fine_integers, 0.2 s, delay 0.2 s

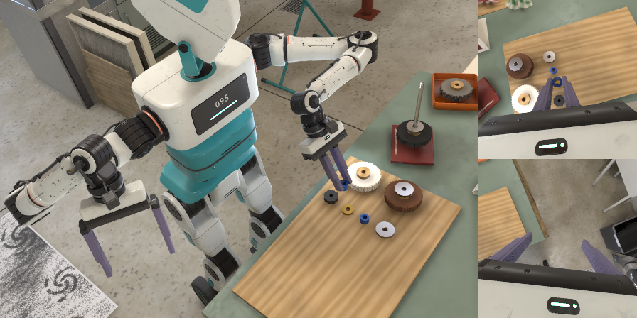R 367 -443 340, 31 -14 -94, -42 -91 0, 128. L 470 119 144, 50 -3 -86, -5 -100 0, 24. Camera 982 -548 1166, -57 39 -72, 68 72 -15
36743,-44254,34002,29534,-6491,5207,12800,47030,11873,14406,30160,-764,8149,2447

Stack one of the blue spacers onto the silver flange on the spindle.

36736,-44277,33977,29527,-6495,5204,12800,46898,19197,19330,30484,1083,8194,1863
